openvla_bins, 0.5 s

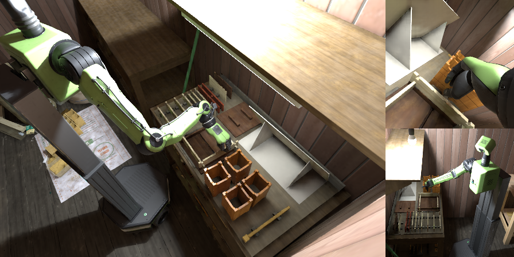R 147 88 1068, 17 69 70, 66 45 -60, 14, tips 15 32 125, 24 62 126, 7 61 125, -10 40 66. Base. Camera 1054, -8 -60 -80

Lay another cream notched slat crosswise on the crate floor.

128 128 128 128 128 128 38 128 128 128 128 128 128 128 128 128 128 128 128 124 128 133
